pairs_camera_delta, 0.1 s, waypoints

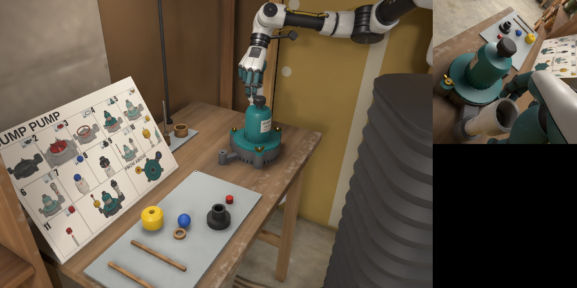R 129 -179 1137, -1 85 52, -39 48 -79, 61, tips 14 9 124, 24 85 125, 6 85 125, -10 40 64, -21 39 58. Base. Camera 1410, 0 -85 -52

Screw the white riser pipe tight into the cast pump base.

position x=+0 y=+1 z=+0 rotation rx=+0.5 ry=-20.6 rz=-13.3 grip=-12 thumb thumb_x=+1 thumb_y=+10 thumb_z=+0 index index_x=-1 index_y=-7 index_z=+0 middle middle_x=+0 middle_y=-7 middle_z=+0 ring ring_x=+0 ring_y=+0 ring_z=+2 little little_x=+0 little_y=+0 little_z=+1 | base forward=+0 left=+0 turn_left=+0.1
